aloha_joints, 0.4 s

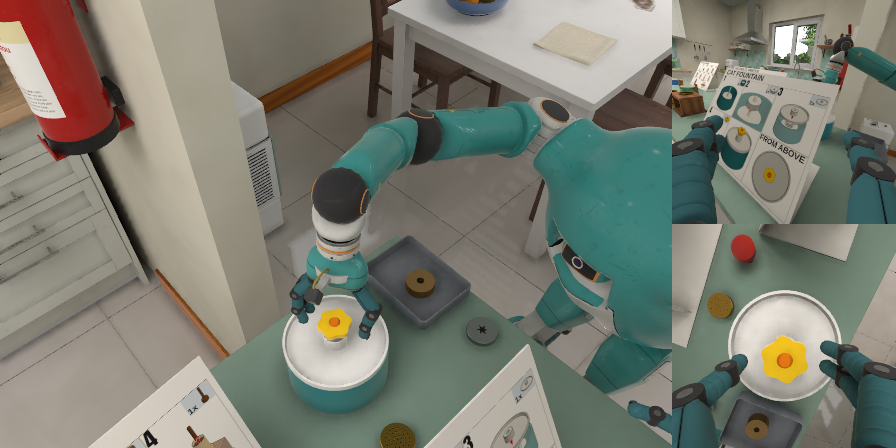R joints 139 31 -67 44 -86 101 -87, 646 2 1010, 13 11 -98, 69 -72 1, 79, tips 0 -49 145, 12 47 147, -12 47 146. L joints 46 48 69 128 -81 92 -93, 422 377 1079, 80 -59 -7, -59 -81 5, 126, tips 0 75 145, 12 -74 147, -12 -74 147. Torso joints 315. Base. Camera 799 454 1743, -23 -64 -73, -92 39 -5
[0.807, 0.844, 1.197, 2.233, -1.416, 1.602, -1.614, 1.00, 0.000, 0.075, 0.145, 0.012, -0.074, 0.147, -0.012, -0.074, 0.147, 2.427, 0.534, -1.173, 0.767, -1.500, 1.768, -1.526, 0.63, 0.000, -0.049, 0.145, 0.012, 0.047, 0.147, -0.012, 0.047, 0.146, 0.315, 0.000, 0.000, 0.000]

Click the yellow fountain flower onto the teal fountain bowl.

[0.807, 0.844, 1.196, 2.235, -1.416, 1.602, -1.612, 1.00, 0.000, 0.075, 0.145, 0.012, -0.074, 0.147, -0.012, -0.074, 0.147, 2.480, 0.578, -1.145, 0.787, -1.481, 1.798, -1.519, 0.63, 0.000, -0.049, 0.145, 0.012, 0.047, 0.147, -0.012, 0.048, 0.146, 0.315, 0.000, 0.000, 0.000]
